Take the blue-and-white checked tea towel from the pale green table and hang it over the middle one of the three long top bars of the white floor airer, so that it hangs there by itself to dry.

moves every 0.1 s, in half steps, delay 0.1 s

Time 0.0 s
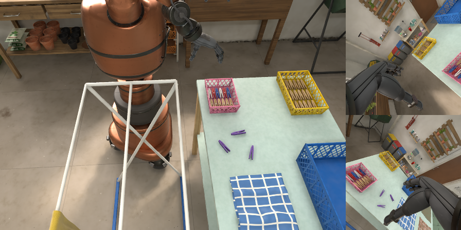C552 R527646429501600499600500505081t513490603i518589604m503590605r489590602e460538435 L547641522500600499400500496081t513510603i518411604m503411605r489410602e472538529

hold
R503506492500504500500
R512516478500510500500
R520528463500514500500
R528536450500520500500
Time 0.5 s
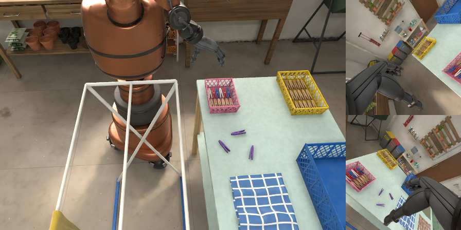C552 R529649426501600499600499500081t513490603i518589604m503590605r489590602e461539433 L547641522500600499400500496081t513510603i518411604m503411605r489410602e472538528

R533544438499526499500
R539552427499530499500
R542556421499534499500
R542558419499536499500
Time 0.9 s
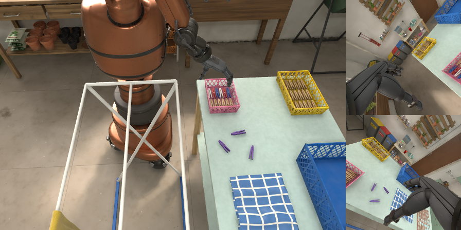C552 R537659412501600500598499480081t513490603i518589604m503590605r489590602e472547428 L547642522500600499400500496081t513510603i518411604m503411605r489410602e472538528

R544558417499536499500
R542558419499536499500
R542558419499536499500
R544558420499536499500
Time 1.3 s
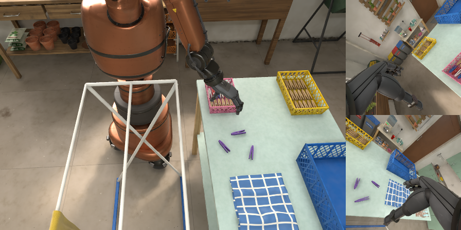C552 R546672394501600499589498455081t513490603i518589604m503590605r489590602e486560424 L547642522500600499400500496081t513510603i518411604m503411605r489410602e472538528

R544560420499536499500
R544560417499536499500
R541558420499534499500
R539554424499532499500
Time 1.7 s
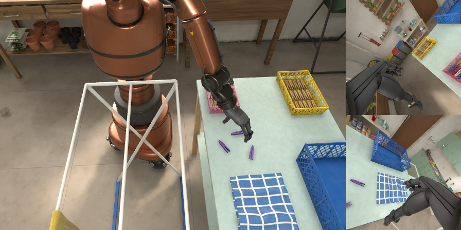C552 R556685376502600499574498433081t513490603i518589604m503590605r489590602e499577424 L547642522500600499400500496081t513510603i518411604m503411605r489410602e472538528

R536546435499528499500
R529538446499524499500
R522530459499520499500
R516522470497514500500
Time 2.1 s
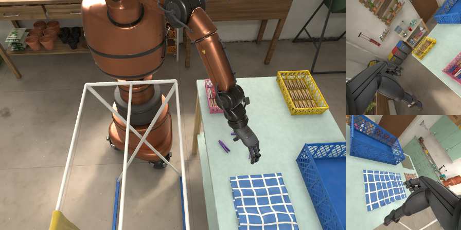C552 R563695363502600498560497420081t513490603i518589604m503590605r489590602e507598426 L547642522500600499400500496081t513510603i518411604m503411605r489410602e472538528

R509514481497508500500
hold
hold
hold
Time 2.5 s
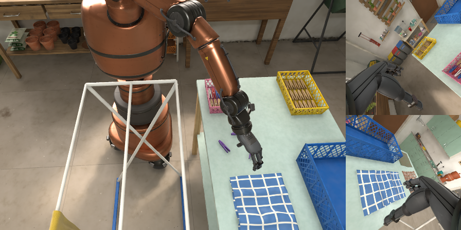C552 R565698359502600497556497417081t513490603i518589604m503590605r489590602e509607428 L547642522500600499400500496081t513510603i518411604m503411605r489410602e472538528

hold
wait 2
R500506500e499506499 L499506501e500506500
R500518500e499518499 L499518501e500518500
R497530500e500530500 L500530500e499532501
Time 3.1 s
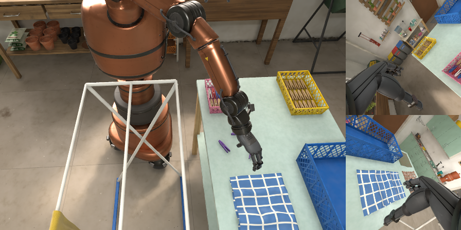C552 R565698359502600497556496417081t513490603i518589604m503590605r489590602e509608428 L547642522500600499400500496081t513510603i518411604m503411605r489410602e472538528

R499540499e500540500 L500540500e500540500
R500548500e500550500 L500548500e506544500
R500550500e500552500 L500550500e510544502
R500544500e500546500 L500544500e504542502
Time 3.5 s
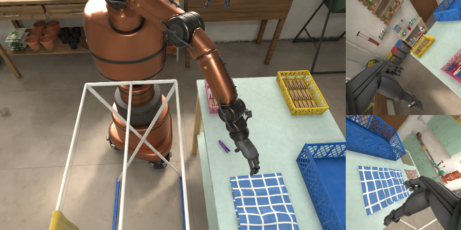C552 R565709359502600497556497417081t513490603i518589604m503590605r489590602e508616428 L547652522500600499400500496081t513510603i518411604m503411605r489410602e473546529

R499540501e500542500 L499540501e500540500
R499540501e500540500 L499540501e500540500
R500540500e500542500 L499542501e501540501
R500538500e500540500 L500538500e497540500
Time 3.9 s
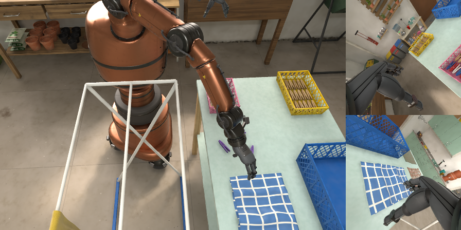C552 R565718359502600497556496417081t513490603i518589604m503590605r489590602e508626428 L547662522500600499400500496081t513510603i518411604m503411605r489410602e474556529

R500538500e500538500 L500538500e497540500
R499542501e500542500 L500542500e500542500
R499542501e500542500 L499542501e500542500
R500540500e500542500 L499540501e500540500
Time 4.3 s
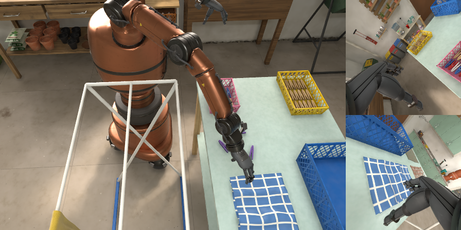C552 R565727359502600497556497417081t513490603i518589604m503590605r489590602e508635428 L547671522500600499400500496081t513510603i518411604m503411605r489410602e474565529

R500538500e500540500 L500538500e500540500
R500538500e500540500 L500538500e500540500
R500536500e500538500 L500538500e497540500
R500534500e500532500 L499534501e493540498
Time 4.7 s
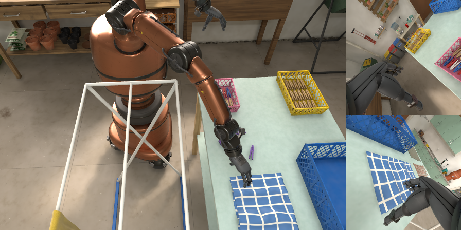C552 R565736359502600497556496417081t513490603i518589604m503590605r489590602e508644428 L547680522500600499400500496081t513510603i518411604m503411605r489410602e474574529

R499524501e500524500 L499524501e487534498
R500510500e500512500 L500512500e492518500
Re501504501 L500502500
hold
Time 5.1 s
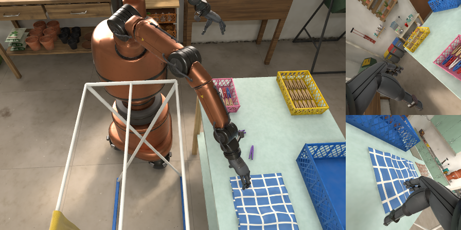C552 R565740359502600497556496417081t513490603i518589604m503590605r489590602e509649428 L547684522500600499400500496081t513510603i518411604m503411605r489410602e472580529

hold
R499502501
hold
R500508500
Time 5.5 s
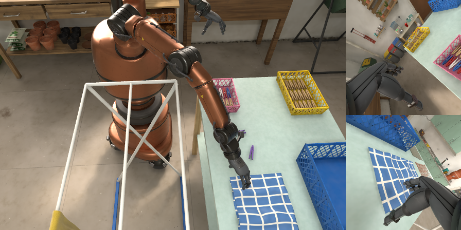C552 R565740359502600497556497417081t513490603i518589604m503590605r489590602e509649428 L547684522500600499400500496081t513510603i518411604m503411605r489410602e472580529

R500522500
R499534499
R499540499501500499500
R500538500
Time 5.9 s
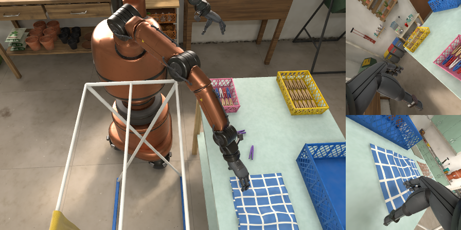C552 R565745359502600497556497417081t513490603i518589604m503590605r489590602e508654428 L547684522500600499400500496081t513510603i518411604m503411605r489410602e472580529

R500530500
R500520500
R500512500
R499508501
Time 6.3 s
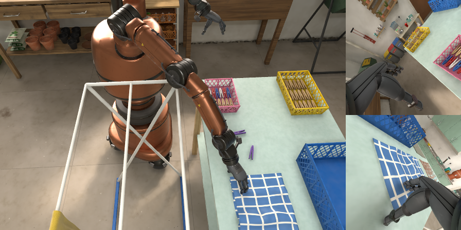C552 R565751359503600497556496417081t513489603i518589604m503589605r489590602e506663428 L547684522500600499400500496081t513510603i518411604m503411605r489410602e472580529

R499508501
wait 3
Rt500505501i500495501m500494500r500495500
hold
Ri500494500m500494500r500495500
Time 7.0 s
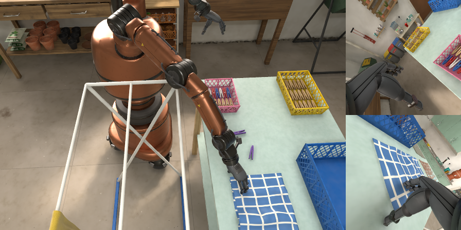C552 R565751359503600497556496417081t512490603i518586605m503588605r490587602e506664428 L547684522500600499400500496081t513510603i518411604m503411605r489410602e472580529

R497508503t500509501i500494500m500493501r500495500
Ri500494500m500493501r500495500
Rt500509501i500493500m500493501r500495500
Rt500508501i500494501r500495500
Rt500507500i500494500m500494500r500495500
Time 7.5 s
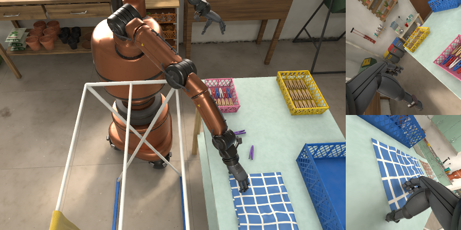C552 R565751359503600497556496417072t512496604i518578605m503582605r490580602e506665428 L547684523500600499400500496081t513510603i518411604m503411605r489410602e472580529

Rt500507500i500495500r500495500
Rt501507501i500496500m500495501r500495500
R496508501t501507500i500495500m500495500r500495500
Rt501507500i500495500m500495500r500495500
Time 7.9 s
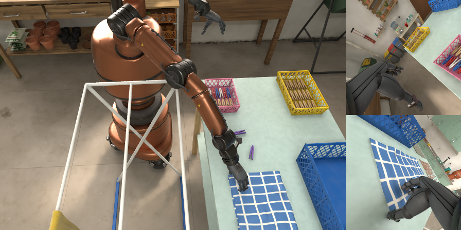C552 R565751359503600497556496417063t512499604i518572605m503577605r490574602e506665428 L547684523500600499400500496081t513510603i518411604m503411605r489410602e472580529

Rt500507500i500495500m500495500r500495500
Rt500507500i500495500m500495500r500495500
Rt500508500i500495500m500495500r500495500
Ri500495500m500495500r500495500
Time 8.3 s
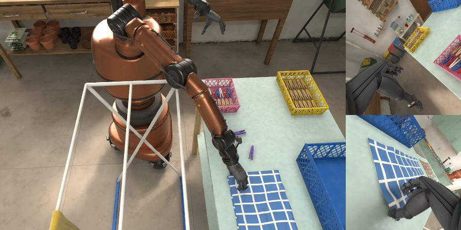C552 R565751359503600497556496417054t513503604i518567605m503573605r490567602e506664428 L547684523500600499400500496081t513510603i518411604m503411605r489410602e472580529

Rt500508501i500495500m500495501r500495500
Ri500495500m500495501r500495500
Rt500507500i500495500m500495500r500495500
Rt500506500i500495500m500495500r500495500
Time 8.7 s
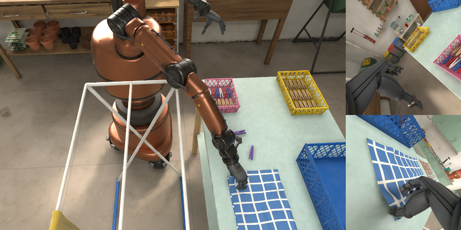C552 R565751359503600497556496417046t512507604i518562605m503567605r490561602e506664428 L547684523500600499400500496081t513510603i518411604m503411605r489410602e472580529

Ri500495500m500495500r500495500
R497508500t500506500i500495500m500495500r500495500
Rt500506500i500494500m500495500r500495500
Rt500506500i500494500m500495500r500495500
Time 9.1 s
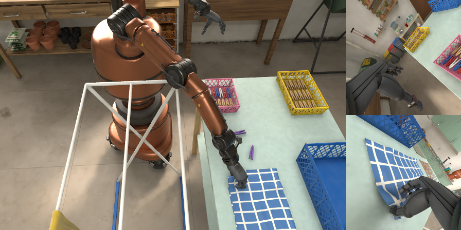C552 R565750359503600497556496417039t512509604i518558605m503563605r490556602e506664428 L547684523500600499400500496081t513510603i518411604m503411605r489410602e472580529

Rt500506500i500494500m500495500r500495500
Rt500507500i500494500m500495500r500495500
Rt500507500i500493500m500495500r500495500
Rt500507500i500493500m500495500r500495500
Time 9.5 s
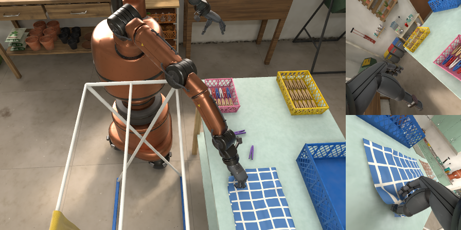C552 R565750359503600497556496417027t512514605i518551606m503556605r490549602e506664428 L547684522500600499400500496081t513510603i518411604m503411605r489410602e472580529

Rt500507500i500492499m500495500r500495500
Rt500506500i500492498m500495500r500495500
Rt500507500i500492498m500495500r500494500
Rt500507500m500495500
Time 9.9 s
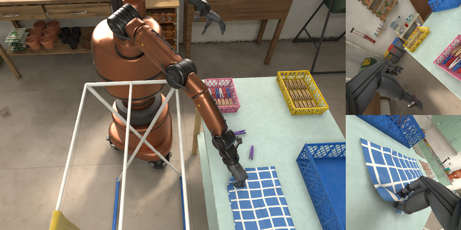C552 R565750359503600497556496417012t512522605i518543606m503550605r490543603e506664428 L547684522500600499400500496081t513510603i518411604m503411605r489410602e472580529

Rt500508500m500495500
Rt500509499m500495500
Rt500511499m500494500
R497508500t501512499m500494500
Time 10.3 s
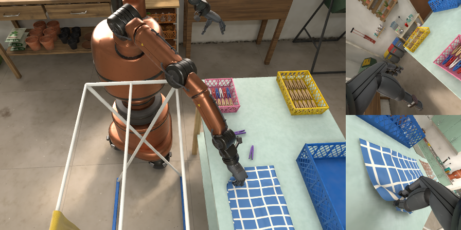C552 R565750359503600497556496417005t512524606i518538604m503545606r490539603e506664428 L547684523500600499400500496081t513510603i518411604m503411605r489410602e472580529

Rt501508499m500498500
Rt501516495i499495498m500496498
R497508503t502524492i498490496m501494497
Rt503529489i498488494m501493496
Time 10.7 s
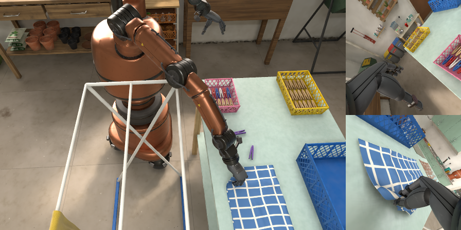C552 R565750359503600498556496417001t512527606i518539605m503541606r490538603e506664428 L547684523500600499400500496081t513510603i518411604m503411605r489410602e472580529

Rt503528489
hold
hold
R499492490496500498500
R498482480492500497500
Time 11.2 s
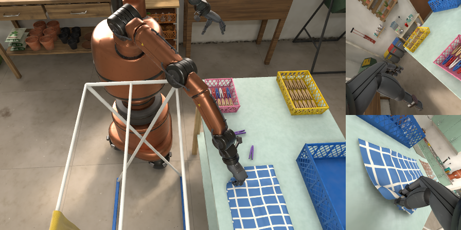C552 R565750359503600497556496417000t512529606i518540605m503541606r490538602e506663428 L547684523500600499400500496081t513510603i518411604m503411605r489410602e472580529

R499464469488500492500
R499450463485500489500
R499430457479500486500
R499418455475500485500
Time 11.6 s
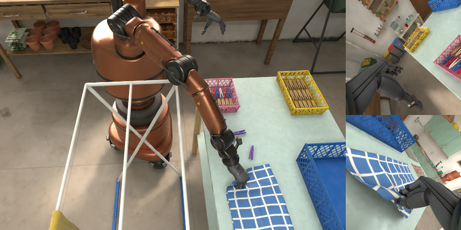C552 R565742351509599487555485418000t512529606i518540605m503541606r490538602e506658427 L547684522500600499400500496081t513510603i518411604m503411605r489410602e472580529

R499408455474500483500
R498404459477500483500
R496400463478500485500
R494396470481500488500
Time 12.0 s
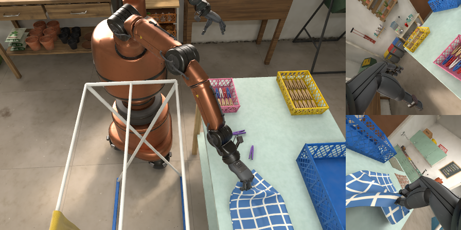C552 R565721341521593469552463423000t512529606i518541605m503541606r490538602e506645425 L547684522500600499400500496081t513510603i518411604m503411605r489410602e472580529

R492394480485500489500
R489392485488500492500
R486392494492502494500
R483392502494500497500
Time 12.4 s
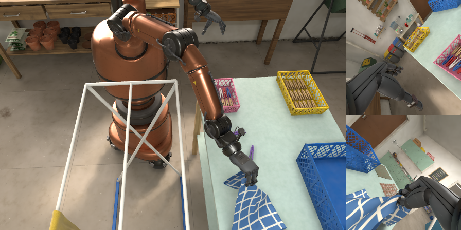C552 R563698337527587459549451428000t512529606i518541605m503542606r490538602e504629425 L547684522500600499400500496081t513510603i518411604m503411605r489410602e472580529

R480392508496500498500
R480392510
R477394510
R475394512
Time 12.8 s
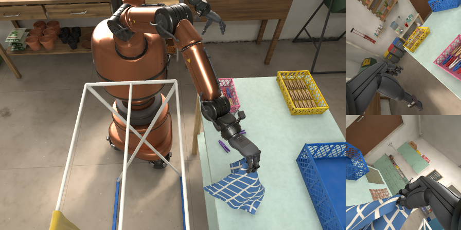C552 R559674338528586457548448429000t512529606i518541605m503542606r490538602e499610429 L547684522500600499400500496081t513510603i518411604m503411605r489410602e472580529

R470394511
R467396511500498500500
R464396511503498500500
R464396511
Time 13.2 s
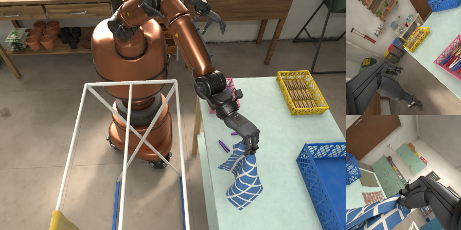C552 R553652341529586457549449429000t512529606i518541605m503542606r490538602e489594434 L547684522500600499400500496081t513510603i518411604m503411605r489410602e472580529

R464396511501498501500
R465398512503498503500
R463398512
R464402511501498501500
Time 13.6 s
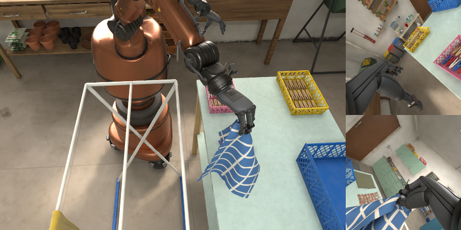C552 R545629343528587459550451429000t512529606i518541605m503542606r490538602e476583438 L547684522500600499400500496081t513510603i518411604m503411605r489410602e472580529

R468414510503498500500
R474428507
R481444506501500501500
R486458505
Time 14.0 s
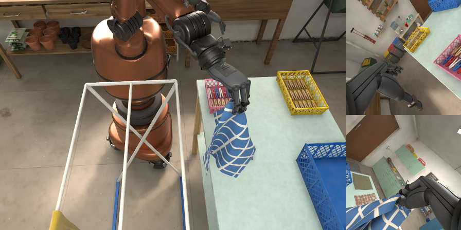C552 R538612345528587460551452429000t512529606i518541605m503542606r490538602e467577442 L547684522500600499400500496081t513510603i518411604m503411605r489410602e472580529

R491476502
hold
hold
hold
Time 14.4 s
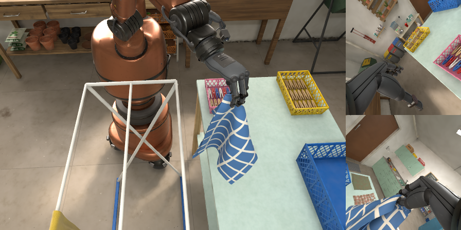C552 R537607345527588461551452428000t512529606i518541605m503542606r490538602e465576443 L547684522500600499400500496081t513510603i518411604m503411605r489410602e472580529

hold
hold
hold
hold
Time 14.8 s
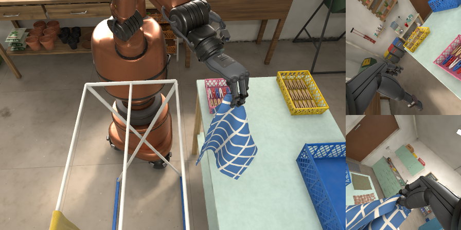C552 R537608345527588461551452428000t512529606i518541605m503542606r490538602e465576443 L547684522500600499400500496081t513510603i518411604m503411605r489410602e472580529

hold
hold
hold
hold
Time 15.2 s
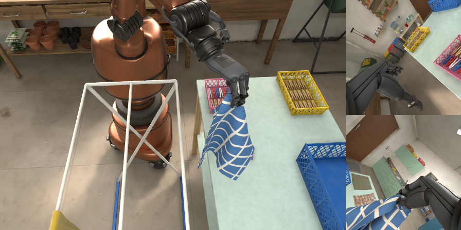C552 R537608345527588461551452428000t512529606i518541605m503542606r490538602e465576443 L547684522500600499400500496081t513510603i518411604m503411605r489410602e472580529

hold
hold
hold
hold
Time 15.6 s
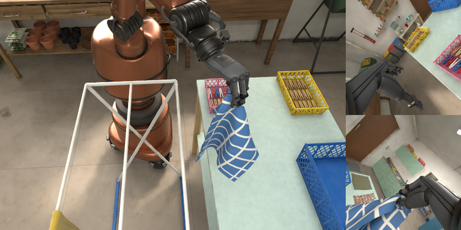C552 R537608345527588461551452428000t512529606i518541605m503542606r490538602e465576443 L547684522500600499400500496081t513510603i518411604m503411605r489410602e472580529

hold
hold
hold
hold
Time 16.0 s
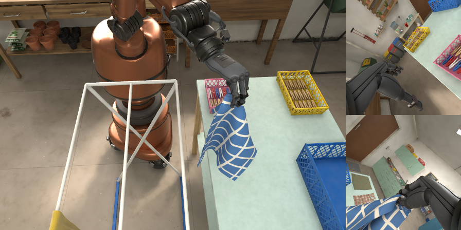C552 R537608345527588461551452428000t512529606i518541605m503542606r490538602e465576443 L547684522500600499400500496081t513510603i518411604m503411605r489410602e472580529

hold
hold
hold
hold
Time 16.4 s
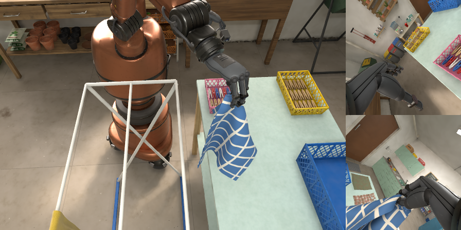C552 R537608345527588461551452428000t512529606i518541605m503542606r490538602e465576443 L547684522500600499400500496081t513510603i518411604m503411605r489410602e472580529

hold
hold
hold
hold
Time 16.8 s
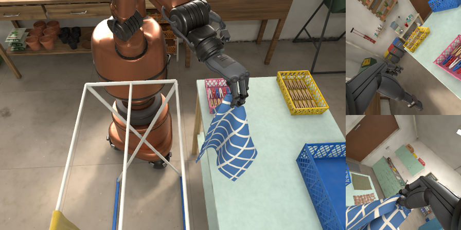C552 R537608345527588461551452428000t512529606i518541605m503542606r490538602e465576443 L547684522500600499400500496081t513510603i518411604m503411605r489410602e472580529

hold
hold
hold
hold
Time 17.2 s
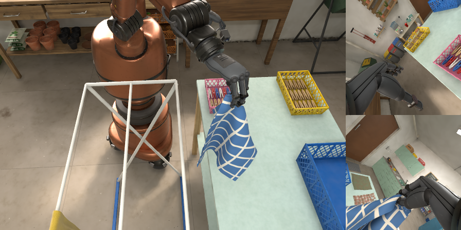C552 R537608345527588461551452428000t512529606i518541605m503542606r490538602e465576443 L547684522500600499400500496081t513510603i518411604m503411605r489410602e472580529

hold
R497498500
R483498499
R463498498
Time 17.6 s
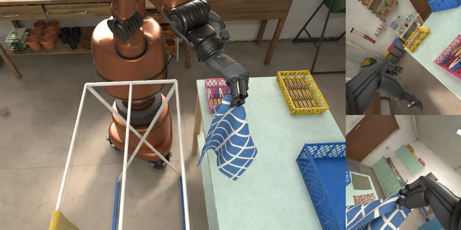C552 R536608345527588461551452428000t512529606i518541605m503542606r490538602e465576443 L547684522500600499400500496081t513510603i518411604m503411605r489410602e472580529

R448496496
R437496496
R427496494501500499500
R417496495
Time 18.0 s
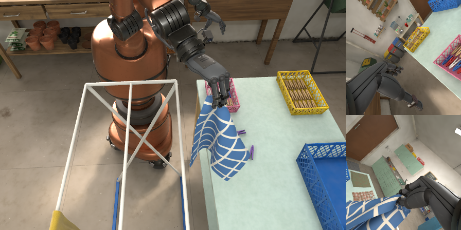C552 R524607344527588460551452428000t512529606i518541605m503542606r490538602e460574445 L547684522500600499400500496081t513510603i518411604m503411605r489410602e472580529

R408500494
R404506493501500501500
R407524493504500502500
R415544493506500503500
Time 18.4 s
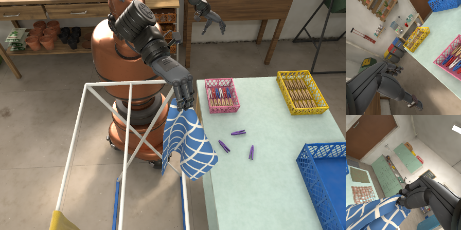C552 R507608343527588461550453428000t512529606i518541605m503542606r490538602e453571449 L547684522500600499400500496081t513510603i518411604m503411605r489410602e472580529

R434566493506500503500
R452582495507500505500
R468592497508500506500
R476596497508500506500
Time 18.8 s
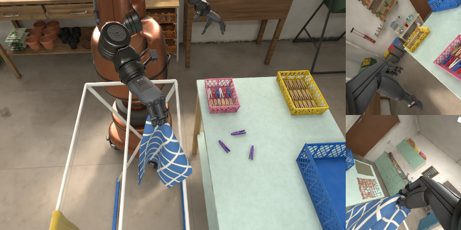C552 R491624342524591466552458425000t512529606i518541605m503542606r490538602e452572448 L547684522500600499400500496081t513510603i518411604m503411605r489410602e472580529

R480596499508500506500
R479596500510500508500
R472594499510500508500
R463588498510500508500
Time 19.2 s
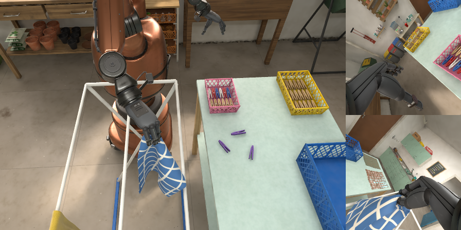C552 R486645342520594472554466423000t512529606i518541605m503542606r490538602e455576441 L547684522500600499400500496081t513510603i518411604m503411605r489410602e472580529

R446580497510500508500
R432568497510500508500
R421554496510500508500e487524468
R412542496511500506500
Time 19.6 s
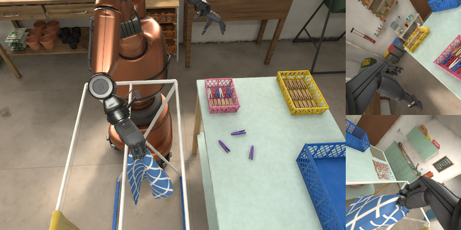C552 R473662341514597479555475421000t512529606i518541605m503542606r490538602e457582433 L547684522500600499400500496081t513510603i518411604m503411605r489410602e472580529

R407536495510502505500
R407536495508500506500
R411540494510500508500
R420550495511500509500
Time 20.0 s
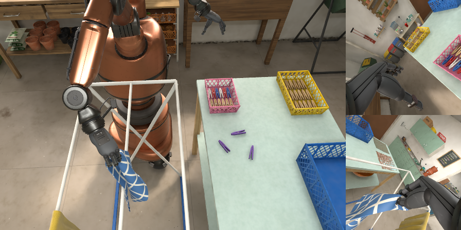C552 R453671340510599486556483419000t512529606i518541605m503542606r490538602e453587426 L547684522500600499400500496081t513510603i518411604m503411605r489410602e472580529

R439568496512500508500
R462584497512500508500
R483594499510500508500
R497598500507500507500
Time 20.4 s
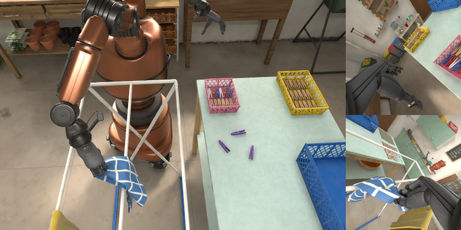C552 R442687339504600495557494418000t512529606i518541605m503542606r490538603e450598417 L547684522500600499400500496081t513510603i518411604m503411605r489410602e472580529

R506594500505500506500
R506586500504500504500
R506574500
R504566502
